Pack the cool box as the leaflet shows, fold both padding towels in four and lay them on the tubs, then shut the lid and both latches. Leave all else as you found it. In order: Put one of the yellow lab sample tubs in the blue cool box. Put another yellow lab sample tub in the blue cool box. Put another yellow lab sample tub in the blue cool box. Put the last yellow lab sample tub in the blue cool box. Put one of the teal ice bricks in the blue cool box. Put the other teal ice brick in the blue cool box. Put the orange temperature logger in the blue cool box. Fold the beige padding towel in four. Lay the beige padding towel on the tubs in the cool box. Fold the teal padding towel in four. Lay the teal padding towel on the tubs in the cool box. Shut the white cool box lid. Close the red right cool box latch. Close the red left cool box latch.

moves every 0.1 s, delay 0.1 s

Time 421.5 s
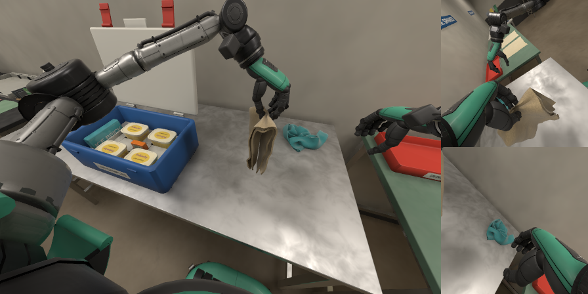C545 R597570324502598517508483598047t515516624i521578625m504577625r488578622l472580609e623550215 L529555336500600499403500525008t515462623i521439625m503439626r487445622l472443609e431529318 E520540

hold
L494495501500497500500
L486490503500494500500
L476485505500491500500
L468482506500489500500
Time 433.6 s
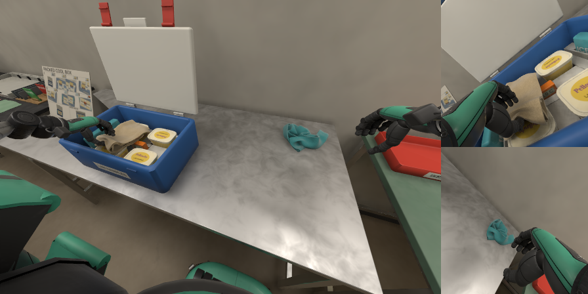C545 R597569324502598517508483598047t515516624i521578625m504577625r488578622l472580609e623550215 L380595363507598520468522408034t515478624i521428625m504429625r488428622l473426609e375530252 E520540

L505470504493502502500
L507471502494503502500
L511472500495504502500
L515474499496504502500
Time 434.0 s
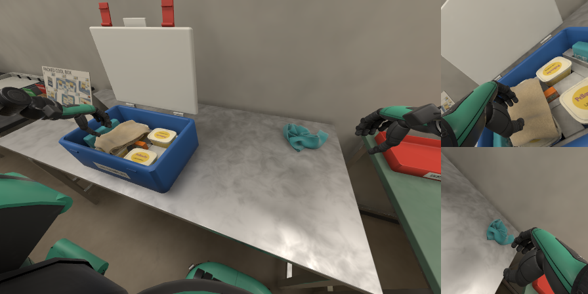C545 R597570324502598517508483598047t515516624i521578625m504577625r488578622l472580609e623550215 L382583364505599511465512407034t515478624i521428625m504429625r488428622l472426609e375527254 E520540

L519476499497504502500
L521480498497504501500
L519485498497503501500
L514489498
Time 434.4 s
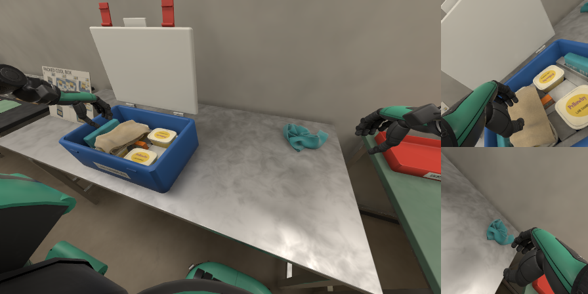C545 R597570324502598517508483598047t515516624i521578625m504577625r488578622l472580609e623550215 L389574363503600506460507409034t515478624i521428625m504429625r488428622l472426609e376525256 E520540

L507494499499501500500
hold
L500500500
hold
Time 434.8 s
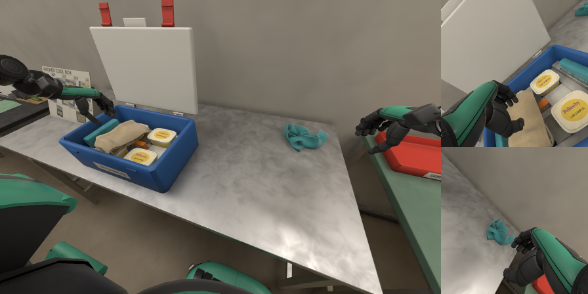C545 R597570324502598517508483598047t515516624i521578625m504577625r488578622l472580609e623550215 L393571363502600504458505409034t515478624i521428625m504429625r488428622l472426609e376525256 E520540

hold
Lt500504501i500495502m500504498r500501499
Lt500514502i498484502m500516487r500513493l501506499
Lt500525501i496475501m501527467r501527477l504522491
Lt500528498i494475498m502523459r502530458l506533472
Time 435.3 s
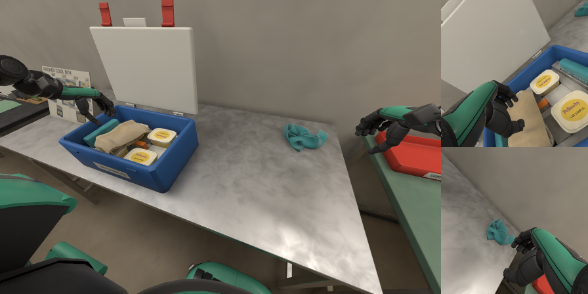C545 R597570324502598517508483598047t515516624i521578625m504577625r488578622l472580609e623550215 L393571363503600504458505409039t515482625i521422627m504434621r488432620l473427609e376525256 E520540

Lt500522497i496481496m502509467r502517455l505529458
Li498491497m501502485r501506471l502513464
Lm500501494l500502479
Lm500501495r500500498l501500494
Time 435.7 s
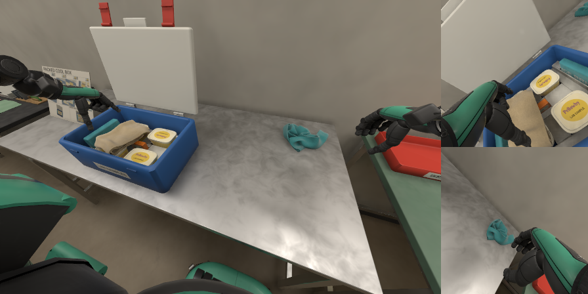C545 R597570324502598517508483598047t515516624i521578625m504577625r488578622l472580609e623550215 L393571363503600504458505409070t515511623i516396624m506456579r490460571l479462569e376525256 E520540

Lt500498501i499503501m500500496r500499496l501499496
L500499502500497500500t500492502i499508501
L501499505499493499500t500489501i500512500l500499498
L501500508499488498500t500487501i500511500
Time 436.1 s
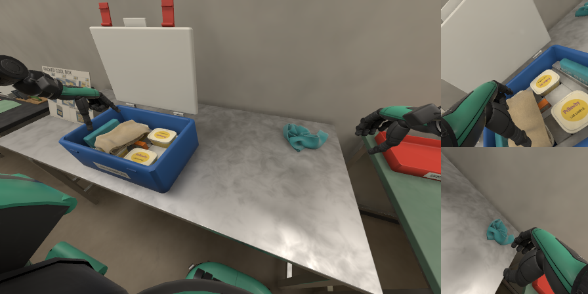C545 R597570324502598517508483598047t515516624i521578625m504577625r488578622l472580609e623550215 L393571363503600504460505409067t515510624i515400626m506456574r490460567l479461560e376525256 E520540

L501501510499484497500t500490500i500510499
L502501510500483497500i500512500
L502501510500483498500t500497498i500512500
L502501511499483498500t500492499i500513500e501502508
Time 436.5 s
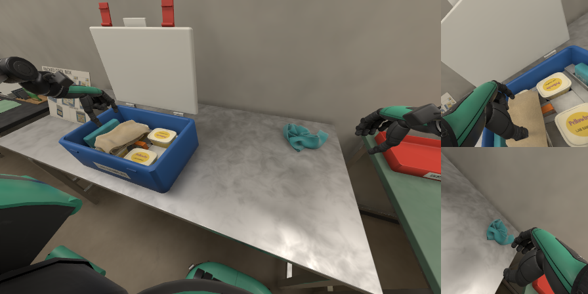C545 R597570324502598517508483598047t515516624i521578625m504577625r488578622l472580609e623550215 L393571367506600504479505402045t515496625i515415625m506456574r490460566l479461560e376524258 E520540

L502502511499482498500t500489500i500505500e501504509
L501501512499482497500t500488500i500505500
L501502512499483497500t500489500i500503500
L500502511500483498500t500501500
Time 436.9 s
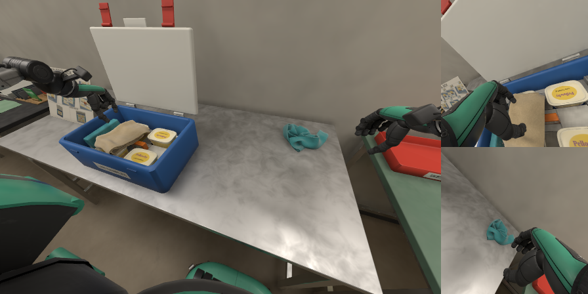C545 R597570324502598517508483598047t515516624i521578625m504577625r488578622l472580609e623550215 L394572371508600504504504400030t515486624i515426625m506456574r490460566l479461560e377525262 E520540

L501503511500482498500t501493499i501511498m500500498r500500498l500500498
L501502511499482498500t500498500i500501500m500500499r501500500l501500500
L502503512499483497500t500495500m500500501r500500501l501500500
L502504512499483497500t500496500i500501500m500500501r500500501
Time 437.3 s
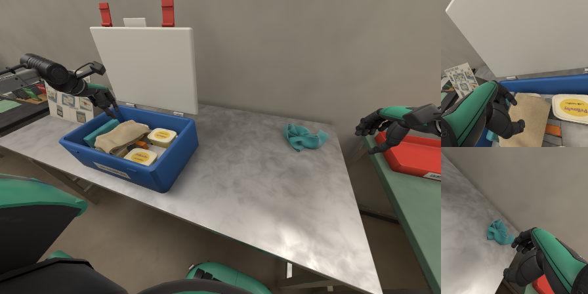C545 R597570324502598517508483598047t515516624i521578625m504577625r488578622l472580609e623550215 L394573376511599505529502404020t515479624i516433624m506457573r490460565l479461559e378527267 E520540

L501504511499483498500t500499500i500498500m500500501l500500501
L500505511500483498500
L501506512502483498500
L501509513502482498500
